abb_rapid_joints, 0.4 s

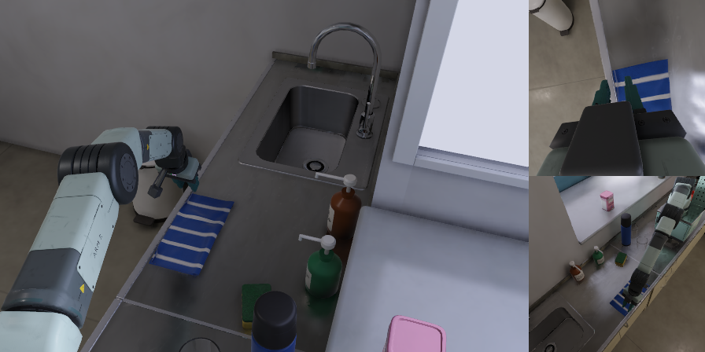R joints -17 78 -10 46 6 31 13, 735 117 70, 43 0 -90, -1 -100 -1, 29. Camera -155 -353 945, 73 22 -65, 30 -95 2
MoveAbsJ [-16.8,78.1,-10.3,46.1,5.8,31.4,13.2], vmax, fine, tool0;
g_MoveTo 28.6;

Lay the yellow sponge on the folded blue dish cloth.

MoveAbsJ [-11.6,68.8,-5.4,64.2,4.7,26.6,3.6], vmax, fine, tool0;
g_MoveTo 85.7;
